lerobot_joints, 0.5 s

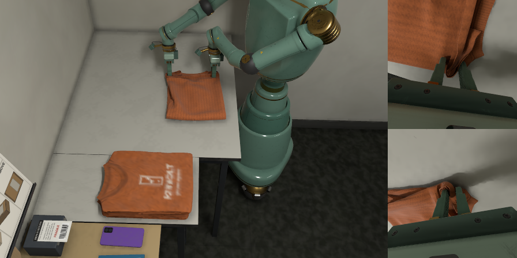R joints 29 36 -33 89 81 -98 80, 467 -258 35, 10 22 -97, -40 -89 -24, 16. L joints 51 -20 -95 70 84 -114 107, 269 -155 34, 5 12 -99, -40 -91 -13, 28. Torso joints 395. Base. Camera 1042 1063 1255, -32 -57 -76, -89 46 2
{"right_j1.pos": 28.7, "right_j2.pos": 36.1, "right_j3.pos": -33.3, "right_j4.pos": 89.4, "right_j5.pos": 81.4, "right_j6.pos": -98.1, "right_j7.pos": 79.6, "right_grip.pos": 15, "left_j1.pos": 51.2, "left_j2.pos": -20.0, "left_j3.pos": -95.4, "left_j4.pos": 69.7, "left_j5.pos": 83.5, "left_j6.pos": -113.8, "left_j7.pos": 106.7, "left_grip.pos": 25, "t1.pos": 395.4, "forward.pos": 0.0, "left.pos": 0.0, "turn_left.pos": 0.0}

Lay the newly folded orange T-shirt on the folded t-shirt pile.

{"right_j1.pos": 30.2, "right_j2.pos": 37.8, "right_j3.pos": -35.8, "right_j4.pos": 90.5, "right_j5.pos": 81.7, "right_j6.pos": -104.1, "right_j7.pos": 84.6, "right_grip.pos": 27, "left_j1.pos": 51.0, "left_j2.pos": -19.8, "left_j3.pos": -94.8, "left_j4.pos": 70.4, "left_j5.pos": 81.5, "left_j6.pos": -106.0, "left_j7.pos": 102.5, "left_grip.pos": 25, "t1.pos": 395.5, "forward.pos": -0.1, "left.pos": -0.2, "turn_left.pos": 0.0}
